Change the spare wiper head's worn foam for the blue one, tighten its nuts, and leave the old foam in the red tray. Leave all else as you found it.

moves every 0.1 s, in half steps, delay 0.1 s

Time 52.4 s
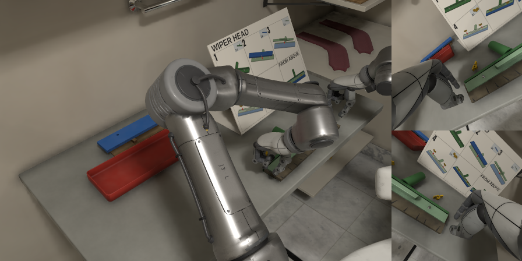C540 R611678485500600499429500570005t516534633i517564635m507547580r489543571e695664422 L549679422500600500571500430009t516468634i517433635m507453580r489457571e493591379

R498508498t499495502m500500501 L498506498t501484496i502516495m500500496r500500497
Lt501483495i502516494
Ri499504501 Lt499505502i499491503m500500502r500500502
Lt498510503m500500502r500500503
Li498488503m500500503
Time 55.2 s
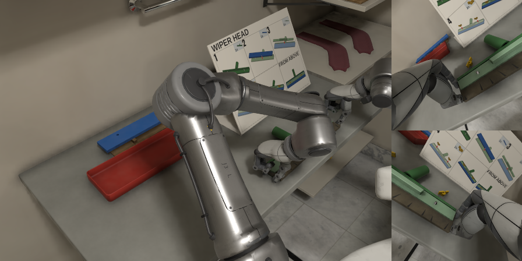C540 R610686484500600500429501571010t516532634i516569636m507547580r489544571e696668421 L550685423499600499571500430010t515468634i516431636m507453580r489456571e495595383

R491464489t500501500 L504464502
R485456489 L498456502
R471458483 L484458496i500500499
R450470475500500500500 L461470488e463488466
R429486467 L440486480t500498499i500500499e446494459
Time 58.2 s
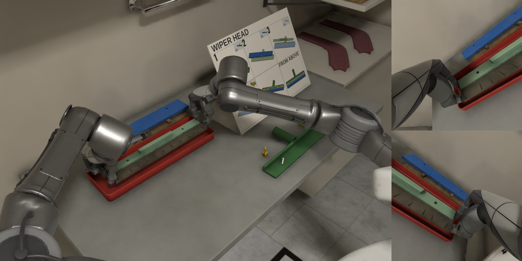C540 R501676473501600499432502574007t516534634i517567635m507547577r489544568e598650428 L438676415500600499568499427007t516466634i517433635m506453577r489456569e441617311

R482508500502500502500t500502499i500499500 L496506516502502500500m500500501
R488508495m500500499r500500499 L503506508t500499500i500501500
R493506491t500501500 L508504505t500496499i500504499m500500499
Ri500501500 Lt500494499i501506499m500500497r500499497
Ri500501500 Lt500496499i500504499m500500497r500500497
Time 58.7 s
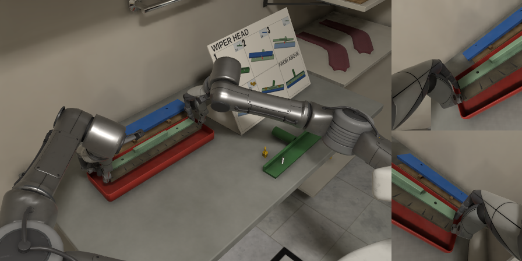C540 R498678475501600499433501574006t516534634i517566635m507547577r489544568e596651427 L436678417500600499568499426007t516466634i517433635m507453578r489456569e441617312

Lt500497500i500502500m500500497r500500497
Lt500498500i500501500m500499498r500500499
R495500489t500502500i500499500 L510498505t500499500i500500499m500499500
R495506493m500500499 L509504507i500500499m500500501r500500501
R494516495r500501499 L509514509t500499500m500501502r500500502e502492516
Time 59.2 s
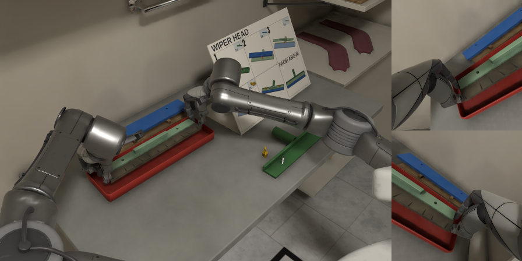C540 R498679475500600500433501574006t516534634i517566635m507547576r489544568e597652427 L436679417500600499568500427007t516466634i517433635m507452575r489456566e441617312

R495524493t500501500i500501500 L509522507502500500500i500500501m500501502r500500502
R495526491 L510522505m500500502r500500502
R495522489m500500501r500500501 L510520503t500500499
R495516487t500500499 L510514503m500500502r500500501
R495512489r500499502 L510508505r500500501
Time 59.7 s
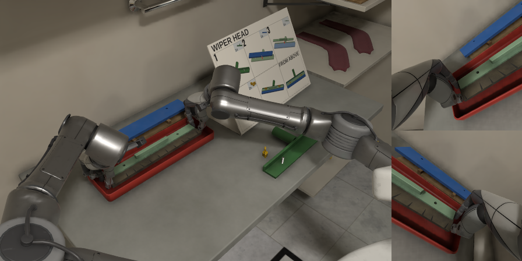C540 R498685475501600500433501574007t516534634i517567635m507547577r489544568e597656427 L436685418500600500568500427008t516467634i516433636m507453577r489456569e441617314

R495506489i500501500m500500501 L510504505i500499499
Rt500501500i500501500 Li500499500
Rt500505499i500496499m499500500r500500499
Rt500509498i501492498m500500497r500500497 Lt500497500i500502500
Rt500510498i501491498 Lt500493498i501506498m500500497r500500498
R495500491t500508498i501494498m500500497r500500497 L508500503t501494499i501505499r500500497
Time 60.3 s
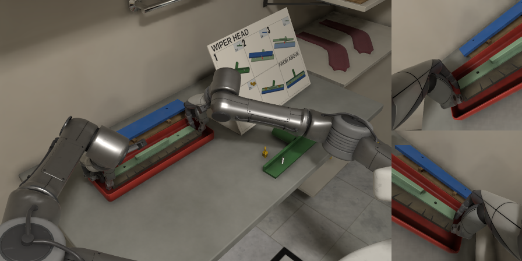C540 R498686475500600500433500574005t516535634i517566634m507547576r489544568e597656427 L436686418499600500568500427007t516467634i517433635m507453579r489456569e441617314

R497500494t500505499i500497499m500500497r500501497 L506500501t500498500i500502500m500500497r500500497
R501500494t500503499i500499500m500500497 L502498498t500500501i500499500
R502500496t500502499i500500501 L500500496m500500501r500500501
R504500500t500501500i500501500r500501500 L498500496i500499500r500500502
R506500503t500498500i500503500m500500502r500500502 L499500494t500501500m500500502r500500503
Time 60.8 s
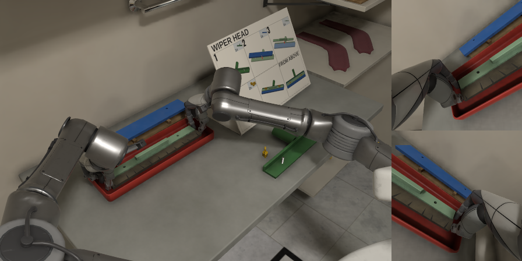C540 R499686475500600499432500574005t516536634i517565635m507547572r489545563e598656427 L435686417500600500568500427007t516466634i517433635m507453575r489456566e440617313

R506498503m500500504r500499504 L498496496m500500502
R506488501i499503501m500500505r500499504 L498490496
R504478498t500502500i500499500r500499503 L500478498i500499500m500500502r500501502
R502464498t501507499i501493499m499500500r500501500 L502464498t500501500m499500502
R502458498t500498501i500501501m499500503r500500503e492468497 L502456498
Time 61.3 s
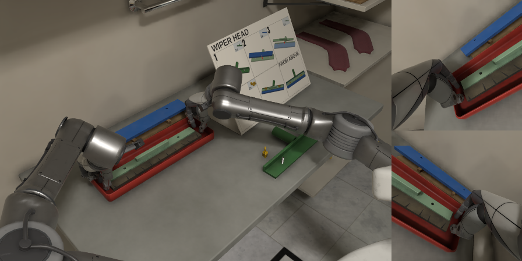C540 R499683476500600499432501574006t516535633i517567635m507547577r489544568e598654427 L435683417500600500568500426008t516467634i517432635m507453579r489457570e440617312

R504456498i499503501 L502456498
R504462498r500499503 L502464498
R502480498m500500502 L504478498
hold
hold
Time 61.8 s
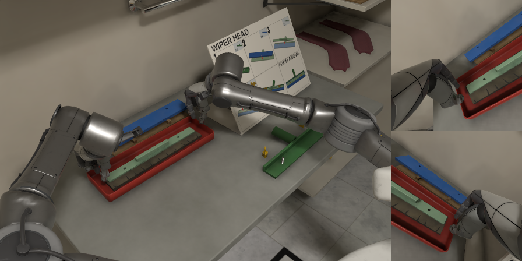C540 R499676476500600499432501574009t516533634i517569636m506547579r489543571e597649427 L435675417500600500568500427009t516468634i517432635m506453580r489457571e441616311

hold
Lt499504501i500494502m500500504
Lt497516502i501483503m499497520
Lt495530501i504468501m499475544
Lt494535498i504466498m499449548
Lt496527497i506475497m501440532
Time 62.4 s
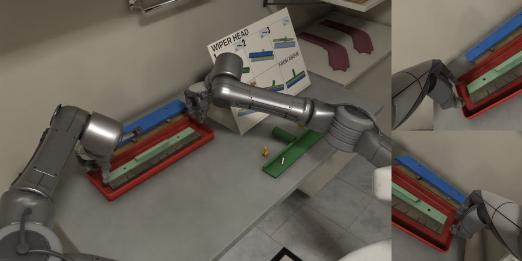C540 R499676476500600499432501574009t516532634i516569636m506547580r489543571e597649427 L435675417500600500568500427050t512490636i519406638m505441616r489457571e441616311

Li505488498m501462510
Li504496499m501481500
hold
hold
Rt499496501i500505501m500500503
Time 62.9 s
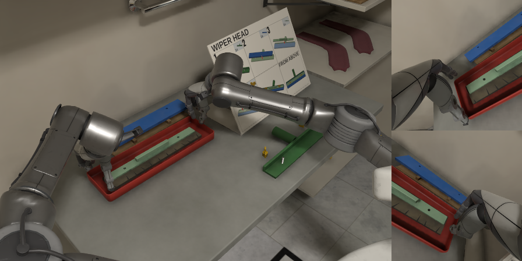C540 R499676476500600499432501574009t516532634i516569636m506547580r489543571e597649427 L435675417500600500568500427104t509510633i525389635m506388635r489457571e441616311

Rt497484502i500518502m499504520
Rt495470501i505533501m498525544
Rt495466498i508535498m499551548
Rt496473496i507524497m500559531
Ri505511498m502536510
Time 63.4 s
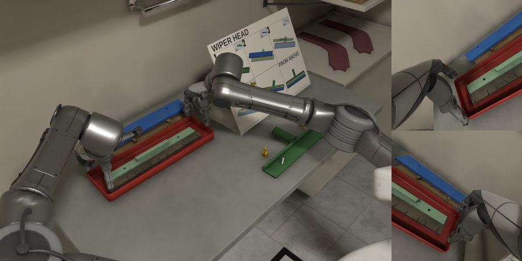C540 R499676476500600499432501574065t511505636i521601637m505570625r489543571e597649427 L435675417500600500568500427104t509510633i526388635m506388635r489457571e441616311

Ri502504499m502519500
Rm501507500
hold
Rt501505501i500501500m500498500 Lt501496501i500501500m501502500
R509496491t501508501i500497500m500493500 L502496502t501493501i500504500m501506500
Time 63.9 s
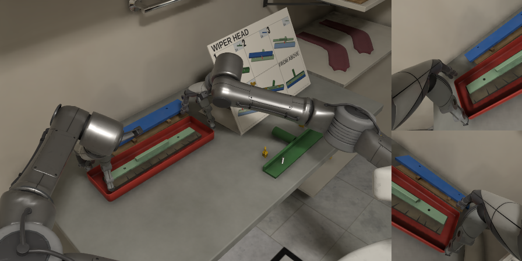C540 R499676476500600499432501574104t509490633i525610636m507612636r489543571e597649427 L435675417500600500568500427104t509510633i526389635m506388635r489457571e441616311

R518496484t502511501i500494500m500490500 L501496506t501491500i500506500m500509500
R529496475t502510500i500491500m500489500 L503496512t502490500i500506499m500510500
R537494465t502510500i500491500m500489500 L502494516t502490500m500510500
R549494452t502510500i500490500m500489500 L500494520t501495500i500506499m500510500
R558492443t502511500i500490500m500490500 L500494522t501495500i500508500m500505500
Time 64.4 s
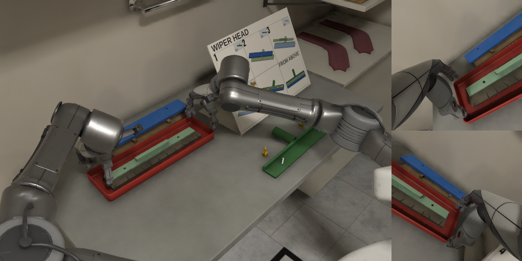C540 R505675470500600500432500574076t511506634i525599636m507597635r489543571e607652432 L435675420500600500568500426079t511495634i525399636m507402635r489457571e441615315

R572492439498498498500t502511500i500490500m500490500 L500494526t501496500i500504500m500505500
R584492438t502511500i500490500m500489500 L501494530i500504500
R595490449t502509501i500489500m500489500e584516520 L501492536500498500500t500493500i500503500m500504500
R604490464498498500500t501508501i500489500m500495500e589510518 L498490542t500499500i501500500m500501500
R608490486t500502500i500495500m500495500e591508515 L498490546t500499500i500501500
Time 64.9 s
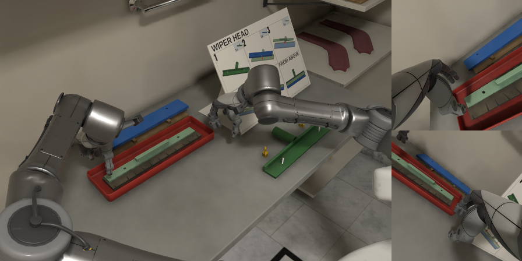C540 R522673457499600501432499573045t514521634i525584636m507581635r489543571e623657436 L434674427500600500568500427066t512490634i525407636m507408635r489457571e442614321

R610490506496498498500t500502500i500495500 L499490548t500502500m500499500e511492553
R608492522t500505498i500496499m500495499 L497492550i500501500
R608490530498498498500t500501500i500498500m500499500 L497488554502498502500
R607494536 L497492552t500501500
R607492538498498498500 L499490550
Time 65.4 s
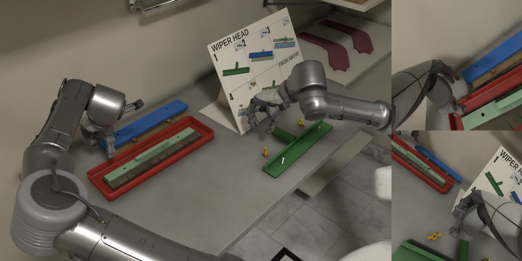C540 R550672459499600500431499572031t515527634i525575635m507575635r489543571e649659438 L433672440500600499569499427066t512490634i525408636m507408635r489457571e445613334

R605490538 L500492546
R605490538 L498492542
R605492538t500501500 L498496538502498500500
R605492538500498500500 L499500532
R603492538 L500506526
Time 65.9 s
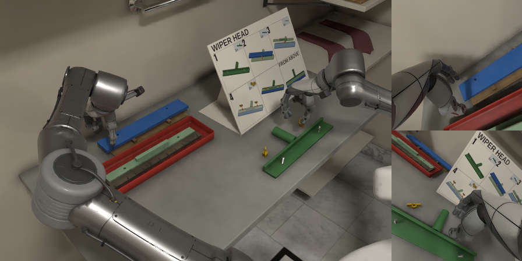C540 R579670469500600500430500571034t514525634i525576636m507576635r489543571e676660432 L432671453500600500570499428066t512490634i526408636m507408635r489457571e449614348

R603492538 L500510518
R593492533 L501514510
R584492530 L502514502
R568494525 L500512498
R554494519500498498500 L502510496
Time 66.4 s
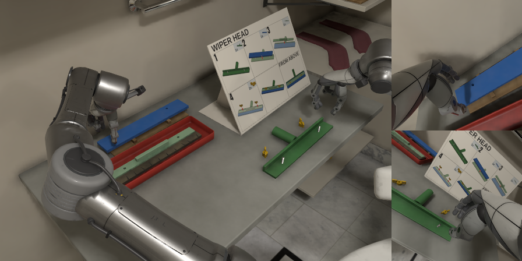C540 R603668478499600500429500571034t514526634i525576636m507576635r489543571e692659425 L432674457500600500570500428066t512490634i526408636m507408635r489457571e450615351

R541496514 L502508498
R529498509 L500506498
R520498506 L500504498
R512496503
R508496501
